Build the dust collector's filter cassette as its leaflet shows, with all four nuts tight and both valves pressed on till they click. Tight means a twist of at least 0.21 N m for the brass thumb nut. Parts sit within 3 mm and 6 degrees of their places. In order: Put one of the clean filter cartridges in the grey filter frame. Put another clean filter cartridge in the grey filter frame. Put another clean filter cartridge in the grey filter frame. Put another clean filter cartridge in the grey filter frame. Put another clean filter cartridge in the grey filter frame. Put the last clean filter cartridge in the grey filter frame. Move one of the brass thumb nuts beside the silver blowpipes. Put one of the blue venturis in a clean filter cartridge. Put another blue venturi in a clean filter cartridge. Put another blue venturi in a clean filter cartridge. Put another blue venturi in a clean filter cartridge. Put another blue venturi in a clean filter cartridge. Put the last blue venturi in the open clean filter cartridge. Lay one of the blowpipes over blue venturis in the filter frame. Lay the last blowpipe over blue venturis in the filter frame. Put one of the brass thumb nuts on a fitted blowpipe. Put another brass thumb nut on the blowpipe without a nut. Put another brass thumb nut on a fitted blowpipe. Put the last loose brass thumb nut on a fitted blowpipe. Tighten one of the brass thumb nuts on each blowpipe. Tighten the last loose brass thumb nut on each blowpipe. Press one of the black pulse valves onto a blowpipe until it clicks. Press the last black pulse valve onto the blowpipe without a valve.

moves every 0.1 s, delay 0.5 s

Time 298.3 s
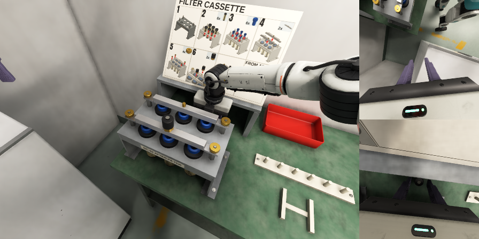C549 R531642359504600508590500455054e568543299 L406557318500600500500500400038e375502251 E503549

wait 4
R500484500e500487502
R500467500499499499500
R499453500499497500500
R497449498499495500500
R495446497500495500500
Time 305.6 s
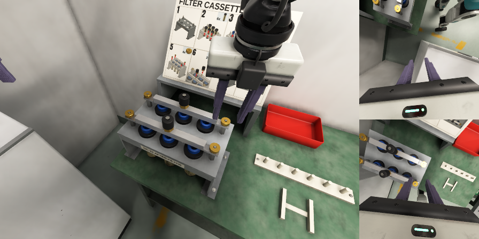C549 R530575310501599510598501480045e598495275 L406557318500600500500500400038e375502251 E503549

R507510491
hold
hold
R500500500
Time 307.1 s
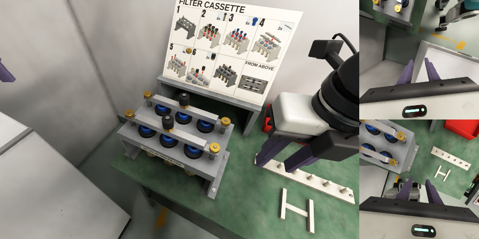C549 R548582287501600509598500480045e618501258 L406557318500600500500500400038e375502251 E503549

done
